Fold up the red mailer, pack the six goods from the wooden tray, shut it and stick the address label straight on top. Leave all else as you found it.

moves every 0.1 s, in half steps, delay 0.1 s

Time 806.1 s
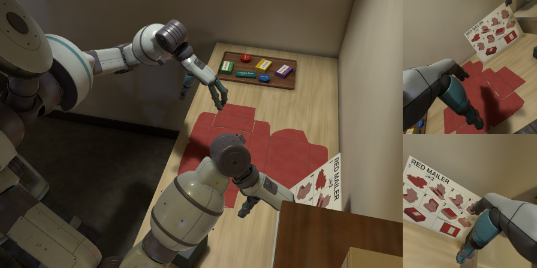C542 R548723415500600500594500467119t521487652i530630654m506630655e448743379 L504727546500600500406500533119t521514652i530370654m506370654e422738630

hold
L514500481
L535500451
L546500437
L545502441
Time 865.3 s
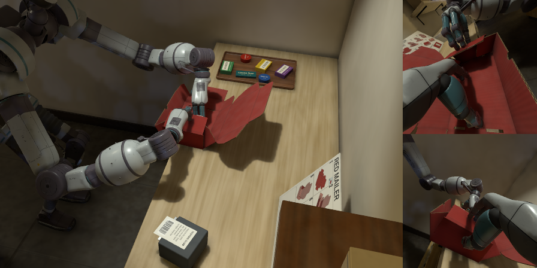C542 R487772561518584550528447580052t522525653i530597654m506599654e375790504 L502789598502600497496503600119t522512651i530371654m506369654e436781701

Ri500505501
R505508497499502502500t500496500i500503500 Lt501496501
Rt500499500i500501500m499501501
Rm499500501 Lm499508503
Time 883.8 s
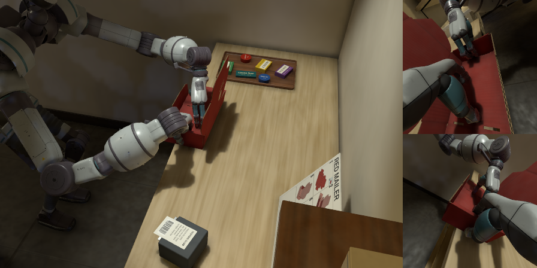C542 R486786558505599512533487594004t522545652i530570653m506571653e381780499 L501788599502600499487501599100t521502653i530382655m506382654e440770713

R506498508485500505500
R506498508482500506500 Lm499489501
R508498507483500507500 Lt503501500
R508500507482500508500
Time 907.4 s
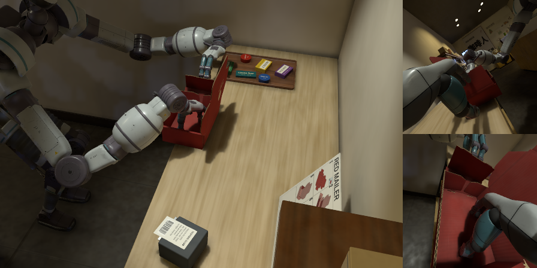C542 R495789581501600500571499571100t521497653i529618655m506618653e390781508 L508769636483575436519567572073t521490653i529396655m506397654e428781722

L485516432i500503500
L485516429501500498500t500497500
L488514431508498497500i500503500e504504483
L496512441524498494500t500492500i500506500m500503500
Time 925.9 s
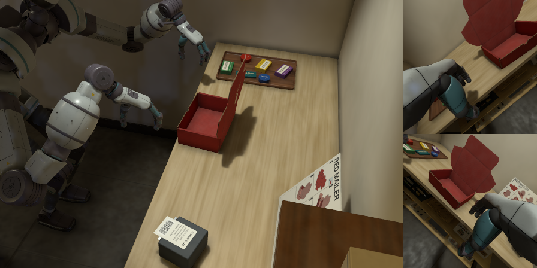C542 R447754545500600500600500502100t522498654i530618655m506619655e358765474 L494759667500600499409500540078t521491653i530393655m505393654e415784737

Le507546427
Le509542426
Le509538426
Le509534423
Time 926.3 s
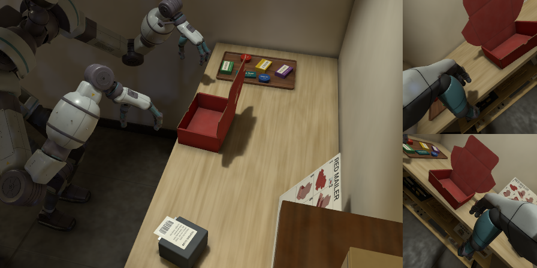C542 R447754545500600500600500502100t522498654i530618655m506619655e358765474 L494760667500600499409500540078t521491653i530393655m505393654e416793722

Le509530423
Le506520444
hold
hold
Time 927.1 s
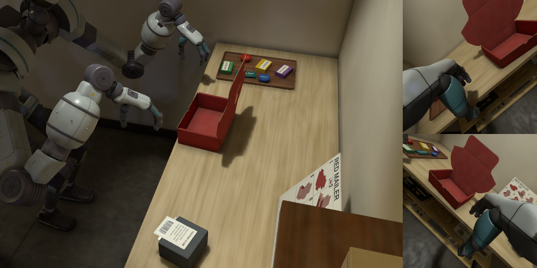C542 R447754545500600500600500502100t522498654i530618655m506619655e358765474 L494759667500600500409500540078t521491653i530393655m505393654e417797711

B511502500
B525505501
B540508501
B550510501
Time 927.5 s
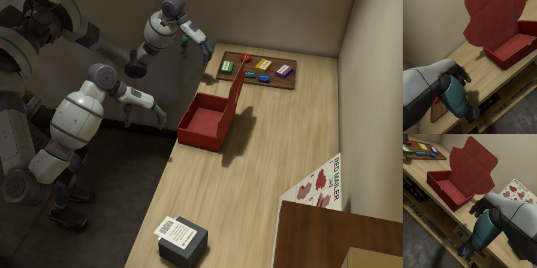C542 R456753545501600500600499502100t522498654i530618655m506619655e368765474 L502758667501600500408500540078t521491653i530393655m505393654e427797710

B552510501
B545509501
B531506501
B514502500
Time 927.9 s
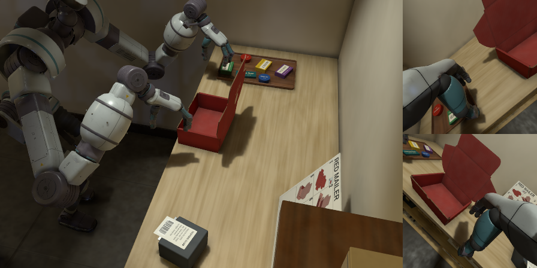C542 R478755545499600500600501503100t522498654i530618655m506619655e388765473 L524760666499600500408499540078t521491653i530393655m505393654e446797710

hold
hold
hold
hold
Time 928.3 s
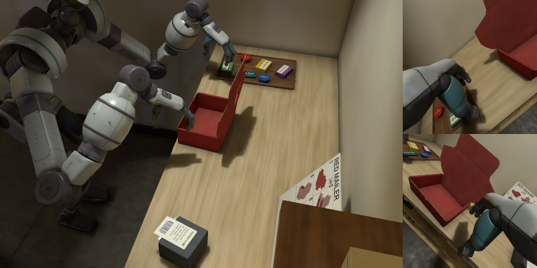C542 R476754544500600500600500503100t522498654i530618655m506619655e388765473 L523759666500600500408500540078t521491653i530393655m505393654e446797710

hold
hold
hold
hold
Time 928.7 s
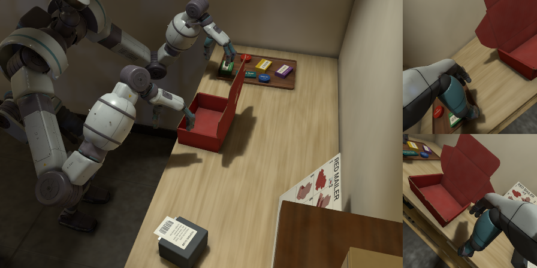C542 R477754544500600500600500503100t522498654i530618655m506619655e388765473 L523759666500600500408500540078t521491653i530393655m505393654e446797710

hold
hold
hold
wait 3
R500496500 L500496500e501494508
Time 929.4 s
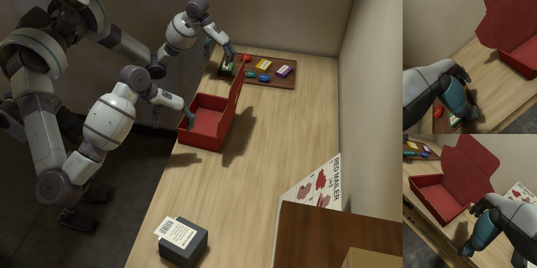C542 R477754545500600500600500503100t522498654i530618655m506619655e388765473 L523759666500600500408500540078t521491653i530393655m505393654e446797710

R500482500e500486503 L500482500e498474527
R500464500e502470504 L500462500e497450543
R499448502e502458504 L499448502e499434547
R499444502e505454504 L499444502498500499500e499430544
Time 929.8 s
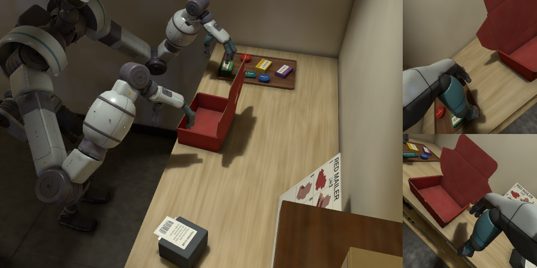C542 R477748544500600500600500503100t522498654i530618655m506619655e389759474 L523754666500600501408500540078t521491653i530393655m505393654e447788717

R500446500e502454504 L500448500e499432541
R501454498500500500500e499458504 L500454500e494436540
R500466500e492464503 L500466500e490440539
R500482500e487474502 L500482500e483452538
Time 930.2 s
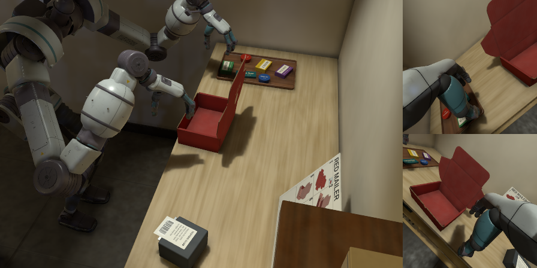C542 R477737544501600500600499503100t522498654i530618655m506619655e389750475 L523743666500600501408500540078t521491653i530393655m505393654e446774726

R500498500 L500498500e488472529
L500504500499500502500e494492513
hold
R501496498
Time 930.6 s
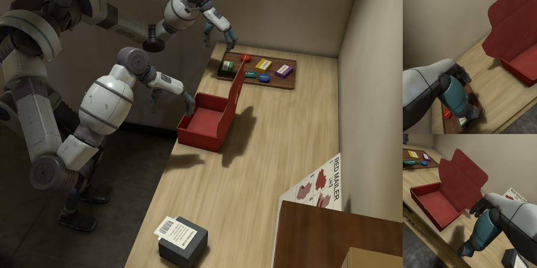C542 R477737545500600500600500503100t522498654i530618655m506619655e387749475 L523742666499600500408499540078t521491653i530393655m505393654e444770730

hold
hold
hold
hold
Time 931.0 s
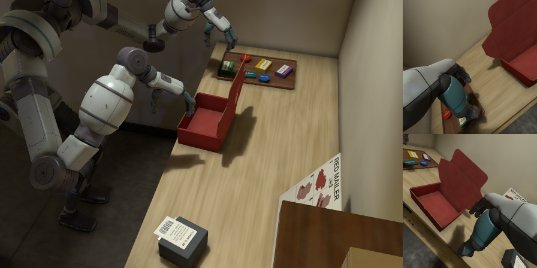C542 R477737545500600500600500503100t522498654i530618655m506619655e387749475 L523742666500600500408500540078t521491653i530393655m505393654e444770730

hold
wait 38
L512518523500530500500t500504500i500497500m500497500e480478557
L522538545500560500500t500507500i500493500m500493500e466470579
L527546563500572500500t500510500i500490500m500490500e469478563
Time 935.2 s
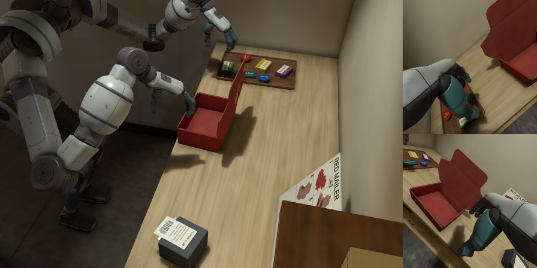C542 R477737544500600500600500503100t522498654i530618655m506619655e387749475 L525744669500600501415499553080t521492653i530392655m505392654e441767738

L527548560497574500500t500511500i500489500m500489500e481488534
L528548556497574500500t500511500i500489500m500489500e496484520
L528546553497574500500e509480511
L527546555499574502500e522470508
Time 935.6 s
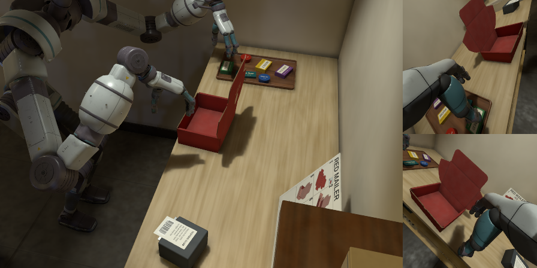C542 R477736544501600500600499503100t522498654i530618655m506619655e387749475 L530754681500600500455500589108t521506653i530377655m505378654e439763743

L527546555500574500500e529446525
L525546556500572500500e530422539
L524542555500566500500e532418533
L515526534500542500500e522448517
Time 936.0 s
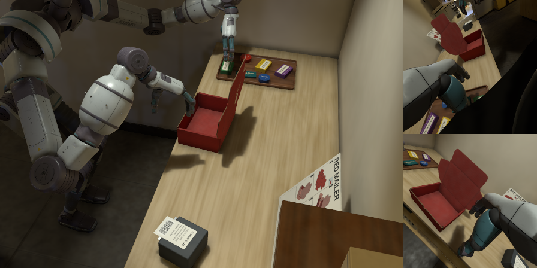C542 R477736545501600500600499503100t522498654i530618655m506619655e388749475 L536764693500600500508500600112t521508653i530376655m505376654e445749749

hold
L500500500
hold
hold
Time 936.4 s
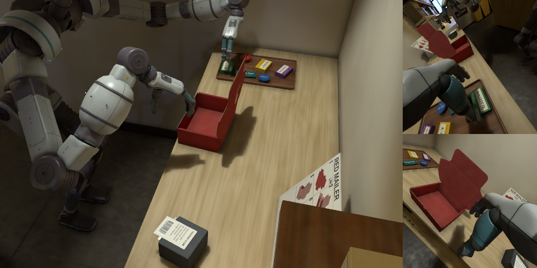C542 R477736544500600500600500503100t522498654i530618655m506619655e388749475 L537766696500600500520500598112t521508653i530376655m505376654e447747750

hold
L503502500
hold
hold
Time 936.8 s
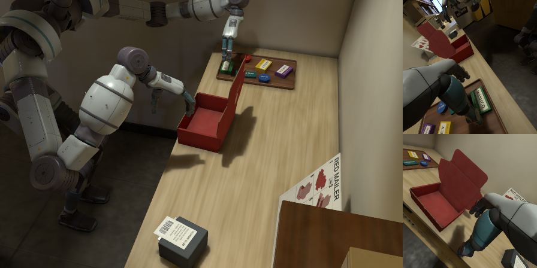C542 R477736544500600500600500503100t522498654i530618655m506619655e388749475 L537767696500600500520500598112t521508653i530376655m505376654e447747750

hold
hold
hold
hold
hold
hold
hold
hold
hold
hold
hold
hold
hold
hold
L501500498
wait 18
L502532501
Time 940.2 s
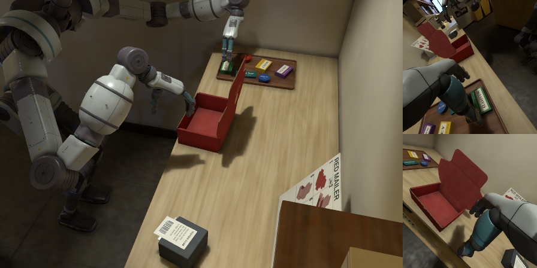C542 R477736544500600500600500503100t522498654i530618655m506619655e388749475 L537767696500600500520500598112t521508653i530376655m505376654e447747750

L503564500500498500500
L501576498
L502564501
L500556503
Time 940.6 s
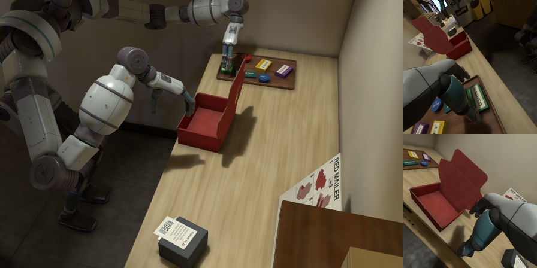C542 R477736545500600500600500503100t522498654i530618655m506619655e388749475 L538779696500600500519500598112t521508653i530376655m505376654e444752749

L499550502
L500530500
L500512500
hold
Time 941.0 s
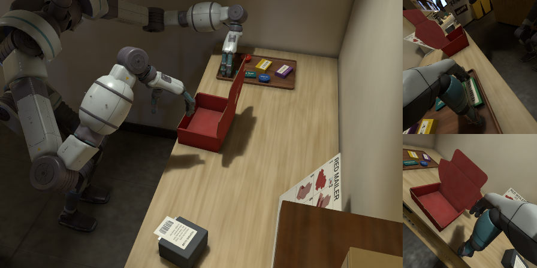C542 R477736545500600500600500503100t522498654i530618655m506619655e388749475 L538787696500600500519500598112t521508653i530376655m505376654e443754748

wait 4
Lt500497500i500503500m500504500
Lt500496500i500504500m500505500
Lt500496500i500504500m500505500
Lt500496500i500504500m500505501
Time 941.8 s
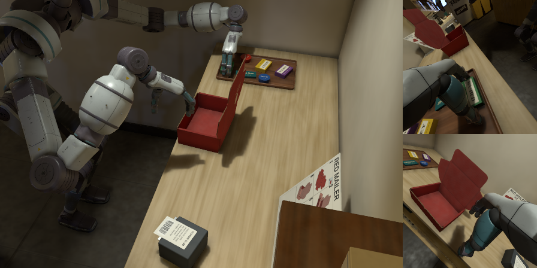C542 R477736544500600500600500503100t522498654i530618655m506619655e388749475 L538787696500600500519500598105t521505654i530379655m505380654e443754748

Lt500496500i500504500m500505500
Li500504500m500505500
Lt500497500i500503500m500505500
Lt500497500i500503500m500505500
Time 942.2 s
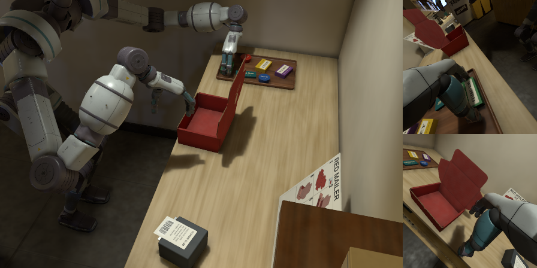C542 R477736544500600500600500503100t522498654i530618655m506619655e388749475 L538787696500600500519500598095t521500654i530384655m506385654e443754748

Lt500497500i500503500m500505500
Lt500497500i500503500m500505500
Lt500500499i500504500m501500500
Lt500502500m500499500
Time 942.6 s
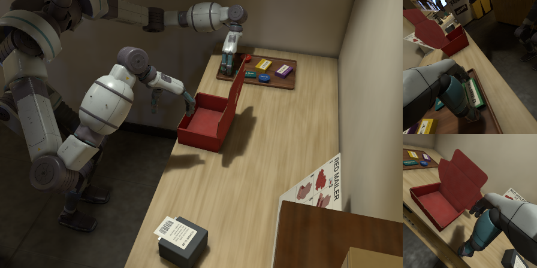C542 R477736544500600500600500503100t522498654i530618655m506619655e388749475 L538787696500600500519500598089t522498653i530389655m506389655e443754748

Li500504500m500499500
Li500504500
hold
Li500499500
Lt500493501i500502500m500502500
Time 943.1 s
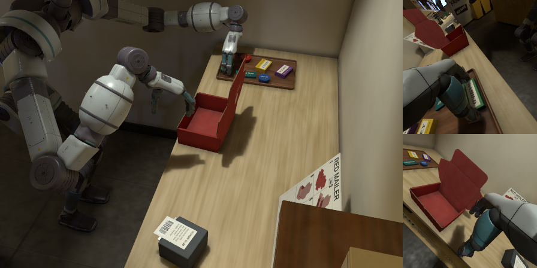C542 R477736544500600500600500503100t522498654i530618655m506619655e388749475 L538787696500600500519500598090t521501653i530391655m506389655e443754748

Lt500488501i500505500m500504500
Lt501485501i500508500m500505500
L500478500i500509500
L500450500i500510500m500505499
L500430500t500487500
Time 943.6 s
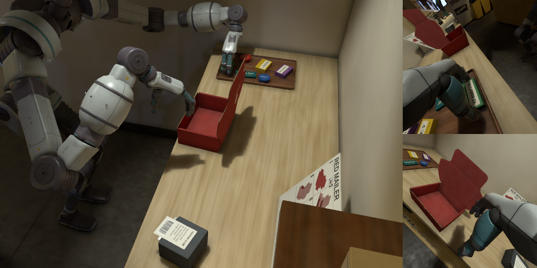C542 R477737545500600500600500503100t522498654i530618655m506619655e388749475 L538786696500600500519500598085t521497654i530392655m506391655e443754749

L498428499
L500448500m500504500
hold
L500498500
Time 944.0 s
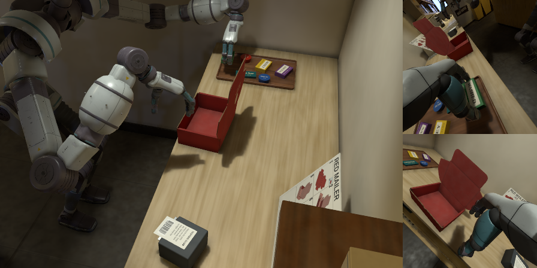C542 R477736544500600500600500503100t522498654i530618655m506619655e388749475 L538772696500600500519500598085t521497654i530392655m506391654e446749749

hold
hold
L500500500
hold
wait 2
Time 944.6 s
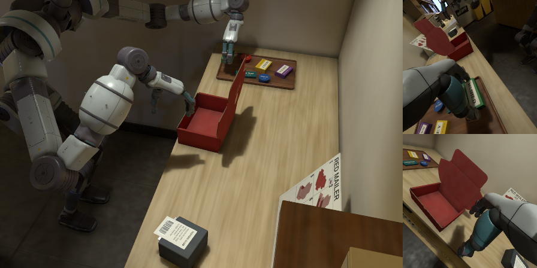C542 R477736544500600500600500503100t522498654i530618655m506619655e388749475 L538772696500600500519500598085t521497654i530392655m506391654e446749749

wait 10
Lt502487501
hold
hold
hold
hold
hold
hold
hold
hold
Lt500487501
hold
hold
hold
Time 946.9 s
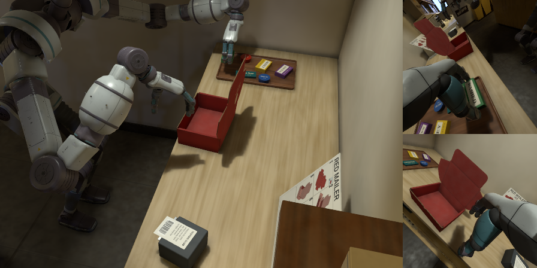C542 R477736544500600500600500503100t522498654i530618655m506619655e388749475 L538772696500600500519500598085t522497654i530392655m506392655e446749749

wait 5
Lt499487500
hold
L500498500500498500500
L499474492500496500500
L496444480500494500500
L486442446500482500500
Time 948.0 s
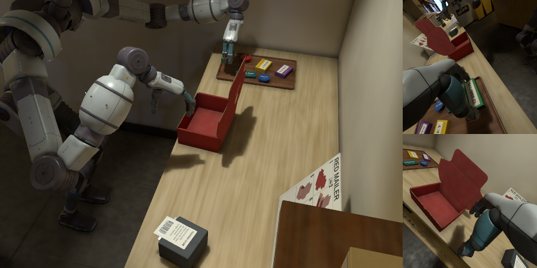C542 R477736545500600500600500503100t522498654i530618655m506619655e388749475 L538768695500600500517500599085t521497654i530392655m506391655e447748749

L476468408500470500500
L472490386500464500500
L472498383500462500500
L470500382498462499500
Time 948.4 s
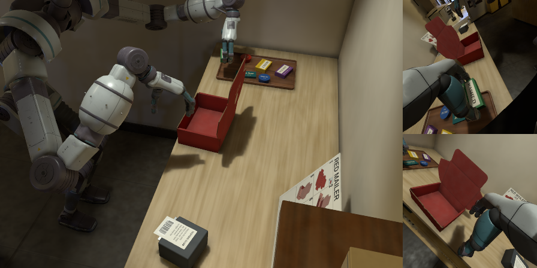C542 R477736544500600500600500503100t522498654i530618655m506619655e388749475 L533762676500600501495499600085t521497654i530392655m506391655e446753746

L469502380497462500500
L469500380497462500500
L470498382498462499500
L470500382497462497500
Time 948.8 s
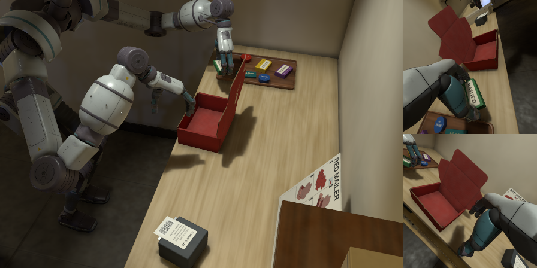C542 R477736545500600500600500503100t522498654i530618655m506619655e388749475 L527762651499600501467499595085t521497654i530392655m506391655e447759739

L472500383497462497500
L470500384498462499500t502487501i499509500
L469500383498462499500
L469500380498462499500
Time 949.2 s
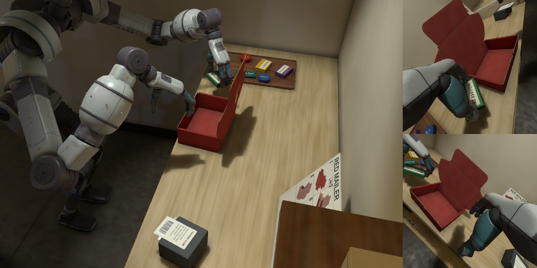C542 R477736545500600500600500503100t522498654i530618655m506619655e388749475 L521762626499600500442499582085t521497654i530392655m506391655e452765725

L470500379498462499500
L470500379501462498500
L467500382501462498500
L467498382501462498500
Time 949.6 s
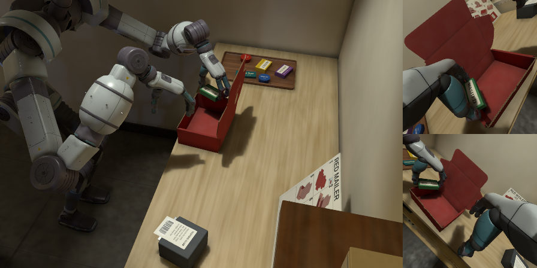C542 R477736545500600500600500503100t522498654i530618655m506619655e388749475 L515762601499600500422499562085t522497654i529392655m506392655e458770703

L467498382500462497500
L469500389500464497500t500487500
L471500399501468498500e514492396
L481502433500480500500e514484438
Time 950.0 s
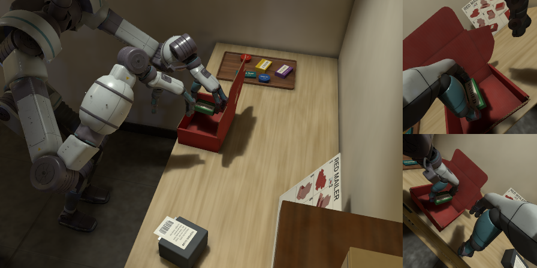C542 R477736544500600500600500503100t522498654i530618655m506619655e388749475 L508762578500600500408500538085t522497654i529392655m506392655e461771678

L494500474
L498502499
hold
hold
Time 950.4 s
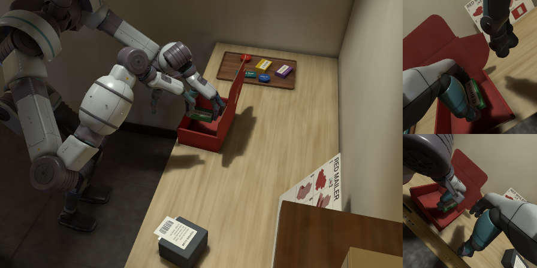C542 R477736545500600500600500503100t522498654i530618655m506619655e388749475 L507762572500600500406500533085t522497653i529392655m506392655e462770675

hold
hold
L500500500
hold
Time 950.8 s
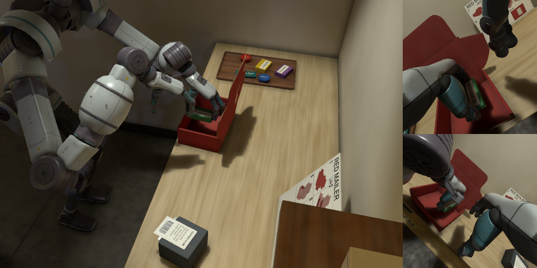C542 R477736544500600500600500503100t522498654i530618655m506619655e387749475 L507762571500600500406500533085t522497653i529392655m506392655e462770675

Lt499487501
hold
hold
hold
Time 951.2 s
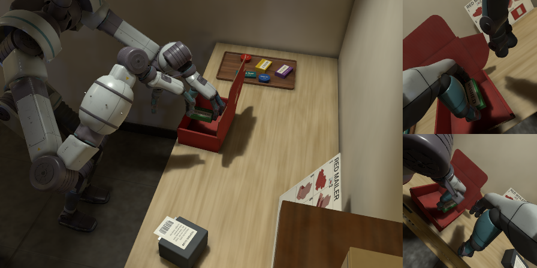C542 R477736544500600500600500503100t522498654i530618655m506619655e387749475 L507762571500600500406500533085t521497654i529392655m506392655e462770675

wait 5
L500504500
L500530500
L498558499
L497574500
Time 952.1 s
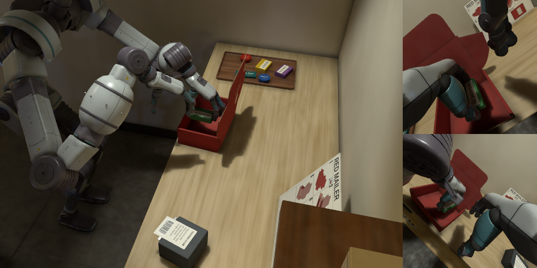C542 R477736544500600500600500503100t522498654i530618655m506619655e387749475 L506766571500600500406500533085t520497654i529392655m506392655e459773677

L499574502
L499568502e478524523
L500560500e481518518
L500548500e484514513
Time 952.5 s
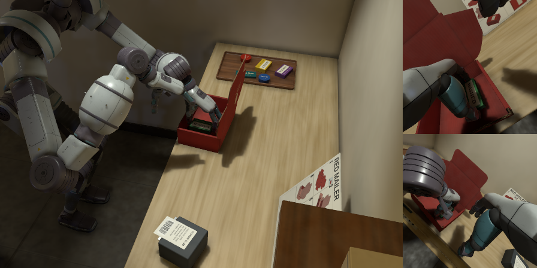C542 R477736544500600500600500503100t522498654i530618655m506619655e388749475 L506781572500600500406500533085t520497654i529392655m506392655e454778681

L500534500
L500518500
hold
L500500500
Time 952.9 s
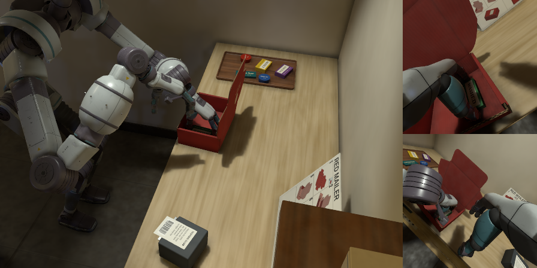C542 R477736544500600500600500503100t522498654i530618655m506619655e387749475 L506787571500600500406500533085t520497654i529392655m506392655e452780682

hold
hold
Lt501487501i500509500
hold
L500500503
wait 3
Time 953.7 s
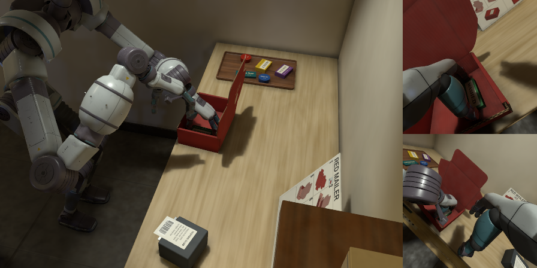C542 R477736544500600500600500503100t522498654i530618655m506619655e387749475 L506787572500600500406500533085t521497654i530392655m506392655e452780682

hold
hold
hold
L500498500
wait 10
Lt502487500
hold
hold
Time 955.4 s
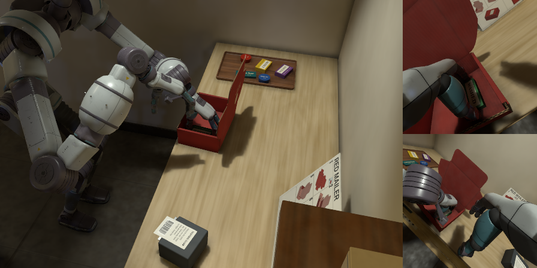C542 R477736544500600500600500503100t522498654i530618655m506619655e387749475 L506787572500600500406500533085t522497654i530392655m506392655e452780682

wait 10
Lt499487501
hold
hold
hold
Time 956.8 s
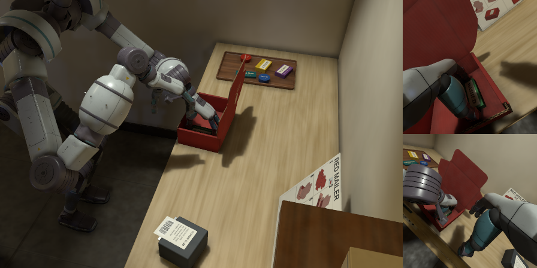C542 R477736544500600500600500503100t522498654i530618655m506619655e387749475 L506787572500600500406500533085t521497654i530393655m506392655e452780682

hold
Lt500492500i500505500m500502500
Lt500499500i500501500m500501500
Lt500501500i500499500m500499500
hold
Lt500500501i500499500m500499500
Lt500501500i500499500m500498500
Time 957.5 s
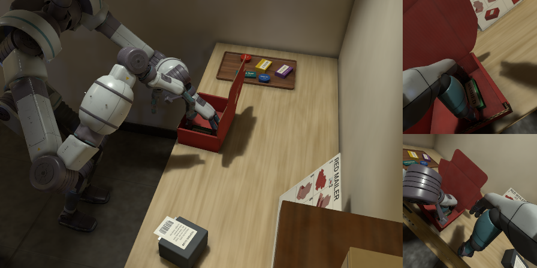C542 R477736544500600500600500503100t522498654i530618655m506619655e387749475 L506787572500600500406500533089t521500654i530391655m506390655e452780682

Lt500503500i500495500m500496500
Lt501506500i500491500m500492500
Lt501505500
Lt501502500
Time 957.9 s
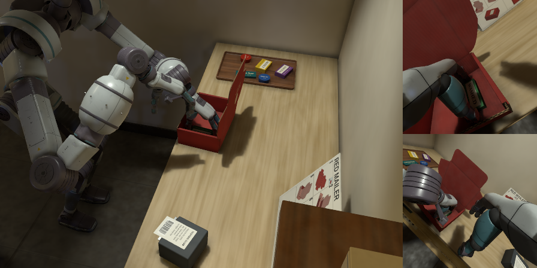C542 R477736544500600500600500503100t522498654i530618655m506619655e387749475 L506787572500600500406500533102t521505654i530383655m505383655e452780682

L500486500t500498500
L500450500
L500414500t500498500
L500394503e542458473
